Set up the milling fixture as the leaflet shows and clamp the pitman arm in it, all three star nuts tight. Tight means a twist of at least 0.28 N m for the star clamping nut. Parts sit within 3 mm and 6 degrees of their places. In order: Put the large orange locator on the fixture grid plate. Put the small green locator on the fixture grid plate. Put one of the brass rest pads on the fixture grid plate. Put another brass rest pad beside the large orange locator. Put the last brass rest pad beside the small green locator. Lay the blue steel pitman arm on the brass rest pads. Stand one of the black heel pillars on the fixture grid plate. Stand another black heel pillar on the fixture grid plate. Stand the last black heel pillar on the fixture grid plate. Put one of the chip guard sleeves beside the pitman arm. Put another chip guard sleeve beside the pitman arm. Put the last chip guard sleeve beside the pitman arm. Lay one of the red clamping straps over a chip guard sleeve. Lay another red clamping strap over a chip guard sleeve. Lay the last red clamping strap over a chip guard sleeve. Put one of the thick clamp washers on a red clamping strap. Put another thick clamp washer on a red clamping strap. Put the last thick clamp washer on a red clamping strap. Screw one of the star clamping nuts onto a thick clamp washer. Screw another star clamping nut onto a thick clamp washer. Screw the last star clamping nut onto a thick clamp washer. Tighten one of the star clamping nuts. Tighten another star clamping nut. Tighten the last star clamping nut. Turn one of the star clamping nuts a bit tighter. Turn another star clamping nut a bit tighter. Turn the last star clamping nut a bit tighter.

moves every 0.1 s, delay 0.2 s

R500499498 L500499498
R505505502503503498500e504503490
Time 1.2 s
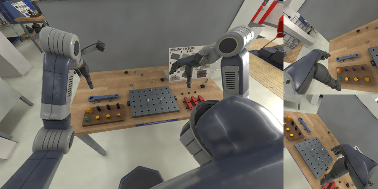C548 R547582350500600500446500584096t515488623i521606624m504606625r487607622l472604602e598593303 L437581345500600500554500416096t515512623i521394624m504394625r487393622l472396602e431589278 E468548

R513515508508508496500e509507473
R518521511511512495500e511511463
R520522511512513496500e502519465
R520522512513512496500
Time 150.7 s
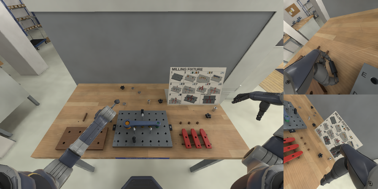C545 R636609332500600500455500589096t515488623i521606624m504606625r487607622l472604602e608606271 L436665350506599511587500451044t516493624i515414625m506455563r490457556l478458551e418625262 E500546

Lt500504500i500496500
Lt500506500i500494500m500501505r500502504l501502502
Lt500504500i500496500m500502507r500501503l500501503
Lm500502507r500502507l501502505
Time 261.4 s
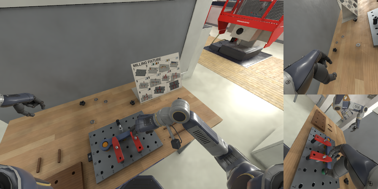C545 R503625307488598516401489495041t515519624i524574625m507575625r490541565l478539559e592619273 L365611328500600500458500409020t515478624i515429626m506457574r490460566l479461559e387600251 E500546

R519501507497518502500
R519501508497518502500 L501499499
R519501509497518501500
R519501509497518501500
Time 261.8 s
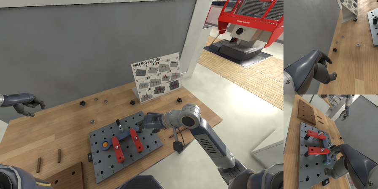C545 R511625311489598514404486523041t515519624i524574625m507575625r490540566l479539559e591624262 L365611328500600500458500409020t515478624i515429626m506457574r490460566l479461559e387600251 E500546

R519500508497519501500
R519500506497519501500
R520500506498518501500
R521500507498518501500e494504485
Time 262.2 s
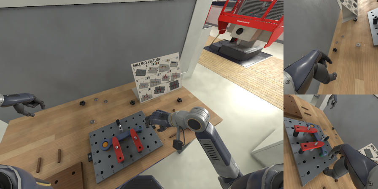C545 R519626315490599512415486550041t515519624i524574625m507575625r490540566l479539559e589627254 L365611328500600500458500409020t515478624i515429626m506457574r490460566l479461559e387600251 E500546

R521501507497518501500e493504487
R520502506497519501500e491505488
R518502506498519501500e490506490
R516501506498517501500
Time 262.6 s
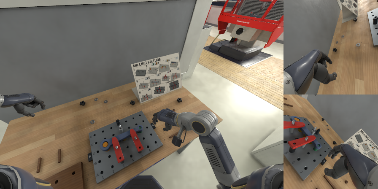C545 R528626318492599510432487573041t515519624i524574625m507575625r490540566l479539559e585629248 L365612328500600500458500409020t515478624i515429626m506457574r490460566l479461559e387600251 E500546

R510501503499510501500
R504500500500504500500
hold
hold
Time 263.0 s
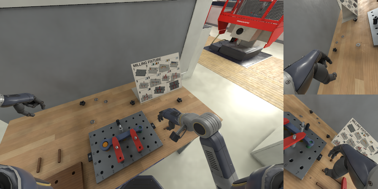C545 R532627320492599510446487583041t515519624i524574625m507575625r490540566l479539559e582631245 L365611328500600500458500409020t515478624i515429626m506457574r490460566l479461559e387600251 E500546

R509501502499507500500
R517502505498515501500
R520501507498519501500
R520501508498519501500
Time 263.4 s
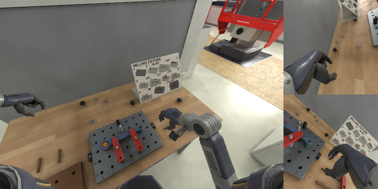C545 R536627321493599509455489589041t515519624i524574625m507575625r490540566l479539559e580631244 L365611328500600500458500409020t515478624i515429626m506457574r490460566l479461559e387600251 E500546

R520501508498519501500
R520500507498519500500
R519500507498518500500
R519501507498518500500
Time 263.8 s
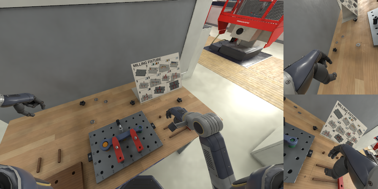C545 R544627325494600508483491598041t515519624i524574625m507575625r490540566l479539559e578632246 L365611328500600500458500409020t515478624i515429626m506457574r490460566l479461559e387600251 E500546

R519501508498519500500e508497511
R519500508498519500500e510495513
R519500507498519500500e508496512
R519501506499518500500e506497512
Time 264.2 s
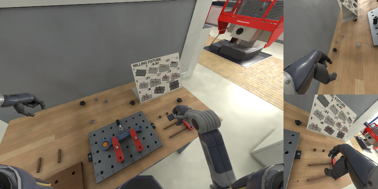C545 R552628329496600506511495599041t515519624i524574625m507575625r490540566l479539559e581631250 L365611328500600500458500409020t515478624i515429626m506457574r490460566l479461559e387600251 E500546

R519501506499518500500e506497513
R519500507498519500500e506495515
R519501508498519500500e506494515
R519503508499519500500e505495514
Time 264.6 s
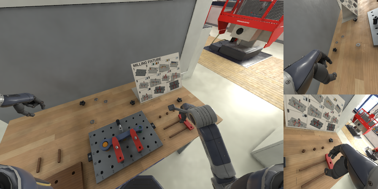C545 R560628333497600504539497592041t515519624i524574625m507575625r490540566l479539559e583629256 L365611328500600500458500409020t515478624i515429626m506457574r490460566l479461559e387600251 E500546

R519504507499518499500
R518505507499518499500
R516508506499519500500
R515512505498519500500
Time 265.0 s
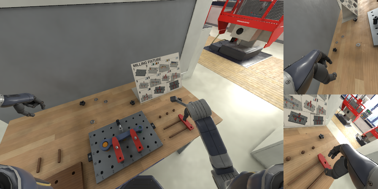C545 R568630336498600503563499578041t515519624i524574625m507575625r490540566l479539559e585627261 L365611328500600500458500409020t515478624i515429626m506457574r490460566l479461559e387600251 E500546

R512515504498519499500
R509517503499518499500
R505520501500515499500
R503522501500511499500e495502499
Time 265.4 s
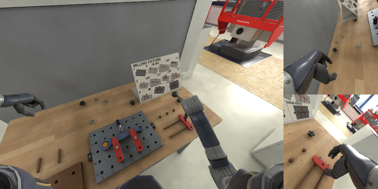C545 R573636338500600501583500556041t515519624i524574625m507575625r490540566l479539559e583627264 L365611328500600500458500409020t515478624i515429626m506457574r490460566l479461559e387600251 E500546

R501515500500506500500
hold
hold
hold
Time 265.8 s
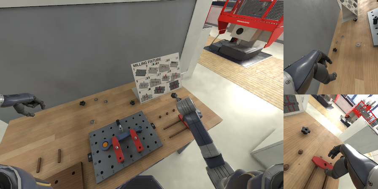C545 R573643339500600501588499547041t515519624i524574625m507575625r490540566l479539559e581628264 L365611328500600500458500409020t515478624i515429626m506457574r490460566l479461559e387600251 E500546

hold
R500507499499500500500
R498514499
R498515498
R500513498
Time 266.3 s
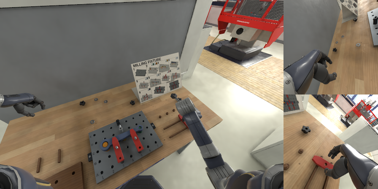C545 R573646339500600500588500547041t515519624i524574625m507575625r490540566l479539559e580628263 L365611328500600500458500409020t515478624i515429626m506457574r490460566l479461559e387600251 E500546

R501510499
R501508498
R501504499
R501501499
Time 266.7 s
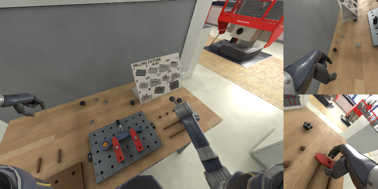C545 R573650339500600500588500547041t515519624i524574625m507575625r490540566l479539559e579630260 L365611328500600500458500409020t515478624i515429626m506457574r490460566l479461559e387600251 E500546

R501500499
hold
Rt500504500i500497500m500496500
Rt500505500i500496500m500495500
Ri500496500m500495500
Rt500504500i500496500m500495500
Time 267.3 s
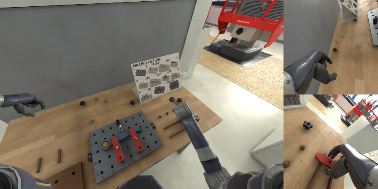C545 R573651339500600500588500547035t515522624i524572625m507572625r490540566l479539559e578630259 L365611328500600500458500409020t515478624i515429626m506457574r490460566l479461559e387600251 E500546

Rt500504500i500496500m500495500
Rt500504500i500496500m500495500
Rt500499500i500496500m500499500
Rt500503499i499499500m500497499
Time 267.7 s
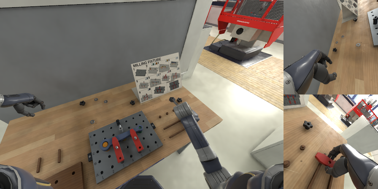C545 R573651339500600500588500547028t515524625i524567625m507567626r490540566l479539559e578630259 L365611328500600500458500409020t515478624i515429626m506457574r490460566l479461559e387600251 E500546

Rt501512497i499496499m499494497r500501498l500500498
Rt502521495i499493498m499490496r500500497l501500497
Rt502522494i499491498m499489496r500500497
R501498499i499491497r500500497l501501497
R500490498500499500500i499490497m500488496r500500497
R498481497500496500500r500500497l500500498
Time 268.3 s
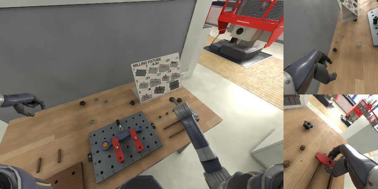C545 R573651339500600500588500547025t515527624i524567625m506566625r490540562l479539556e578630259 L365611328500600500458500409020t515478624i515429626m506457574r490460566l479461559e387600251 E500546

R491481497500489500500r500500497l500500498
R484485496500484500500e504499498
R480491495500482500500r500501498l500501498e503500495
R480494496500481500500e501502493
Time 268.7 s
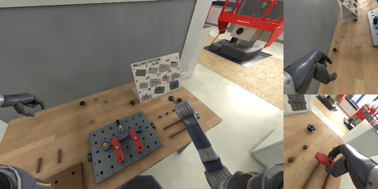C545 R568644337500600500580500560025t515526624i524566625m507566626r490540559l479540553e580629260 L365611327500600500458500409020t515478624i515429626m506457574r490460566l479461559e387600250 E500546

R480495496500481500500e499502493
R480494495500481500500r499501499l500501499e499502494
R479494495500481501500e500501495
R480493495500481501500e501501496
